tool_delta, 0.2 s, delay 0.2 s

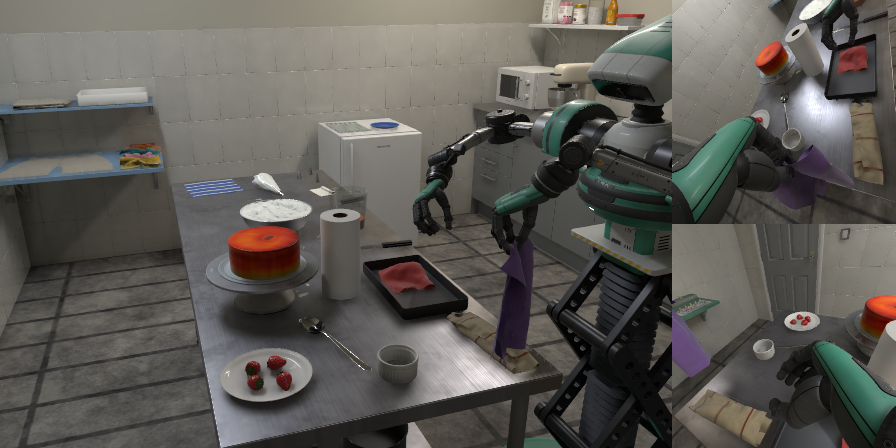R 262 517 1409, 31 73 -61, -88 -3 -48, 26, tips 15 26 124, 21 67 125, 4 67 125, -12 68 122, -28 70 109. L 341 431 1064, 4 100 -1, 85 -4 -53, 0, tips 14 -39 125, 23 -50 126, 4 -50 126, -13 -47 122, -28 -49 110. Base. Camera 1594, 0 34 94, 100 1 0

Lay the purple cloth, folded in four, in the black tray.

R494499500501506502499t500500501i500500500m501500500r500500500l500501500 L503508504502499532501t504477491i497514494m500507497r500500500l500500500 B500500500
